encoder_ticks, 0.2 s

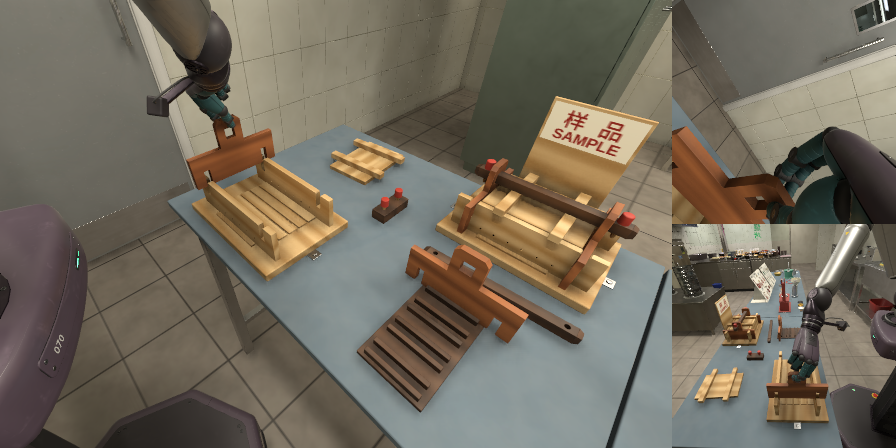R joints -1 35 45 113 -115 -16 30, 389 388 205, 38 28 -88, -41 90 11, 7, tips 15 35 124, 23 57 126, 6 57 125, -10 43 56, -22 42 51. Torso joints 705. Base. Camera 334 -277 487, 31 68 -67, 91 -41 0
2040,2451,2557,3331,736,1867,2391,7,15,35,124,23,57,126,6,57,125,-10,43,56,-22,42,51,705,0,0,2048

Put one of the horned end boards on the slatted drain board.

2065,2502,2592,3337,758,1909,2330,0,16,50,119,22,50,122,6,52,123,-10,43,55,-21,41,51,706,0,0,2048
